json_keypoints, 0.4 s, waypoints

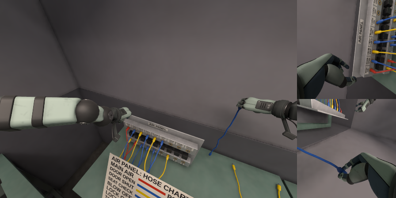R 559 -399 1293, 80 -16 -57, 26 96 10, 4, tips 13 26 105, 14 49 106, 5 37 56, -8 35 50. L 497 178 1199, 35 32 -88, -77 63 -7, 17, tips 12 -19 105, 13 -60 105, 5 -36 62, -8 -34 55. Base. Camera 141 8 1598, 81 9 -58, 11 -99 0
{"right": {"points": [462.3, -379.6, 1361.9, 555.7, -410.1, 1291.9, 562.0, -386.9, 1294.4], "thumb": [12.8, 26.3, 104.6], "index": [13.7, 49.1, 105.8], "middle": [5.3, 37.0, 55.9], "ring": [-8.4, 35.0, 49.8]}, "left": {"points": [455.5, 139.7, 1304.9, 483.2, 190.1, 1198.0, 511.7, 166.7, 1200.7], "thumb": [12.5, -18.7, 104.7], "index": [12.5, -60.1, 105.4], "middle": [5.1, -36.4, 62.1], "ring": [-8.3, -33.7, 55.1]}, "base": [0.0, 0.0, 0.000]}

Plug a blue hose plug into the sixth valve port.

{"right": {"points": [462.4, -379.7, 1362.0, 556.3, -408.2, 1292.2, 561.5, -389.0, 1294.2], "thumb": [12.7, 32.5, 102.9], "index": [14.5, 42.7, 103.9], "middle": [5.3, 37.0, 56.1], "ring": [-8.4, 35.2, 49.4]}, "left": {"points": [455.4, 139.8, 1305.0, 483.0, 190.2, 1198.0, 511.9, 166.5, 1200.8], "thumb": [12.2, -18.5, 104.8], "middle": [5.0, -36.2, 62.8], "ring": [-8.5, -33.8, 54.3]}, "base": [0.1, 0.1, 0.000]}
